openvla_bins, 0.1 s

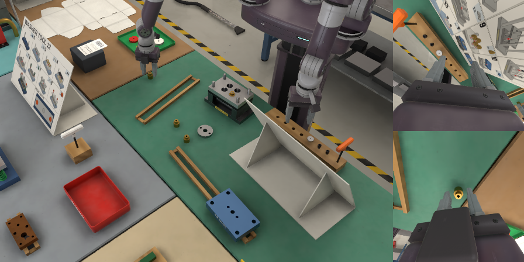R -205 -258 1711, 0 68 74, -98 -15 14, 39. L 343 -43 1312, 0 68 74, -100 -7 6, 60. Base. Camera 1974, 0 -67 -74

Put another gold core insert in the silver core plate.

128 128 128 128 128 128 1 128 128 128 128 128 128 163 128 128 128
